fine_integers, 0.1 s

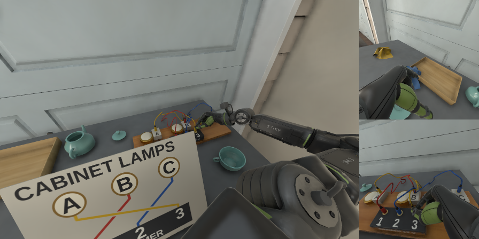R 380 -428 79, 33 62 -71, 88 -47 0, 0, tips 25 42 122, 17 53 124, 6 44 68, -10 41 60, -22 40 55. L 475 399 226, 43 -55 -72, -77 -63 1, 64, tips 15 7 124, 15 -100 125, 6 -43 74, -10 -40 66, -21 -39 59. Base. Head -40 40. Camera 78 -53 522, 59 -49 -64, -64 -77 0
37966,-42812,7860,-22157,-13380,-9212,0,2503,4181,12243,1664,5281,12394,605,4402,6790,-1022,4146,6047,-2181,3974,5482,47543,39926,22605,23855,-11238,9605,6422,1522,739,12447,1482,-10029,12543,645,-4338,7434,-970,-3992,6588,-2091,-3910,5911,0,0,0,-6983,6991

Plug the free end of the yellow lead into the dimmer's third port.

38012,-42651,7317,-22240,-13378,-8898,0,2503,4181,12143,1666,5172,12390,602,4394,6790,-1028,4155,6048,-2147,3970,5491,47754,39860,22534,23856,-11231,9585,6395,1443,764,12447,1482,-10126,12541,644,-4330,7434,-977,-3995,6587,-2068,-3898,5906,7,6,1,-6976,6992
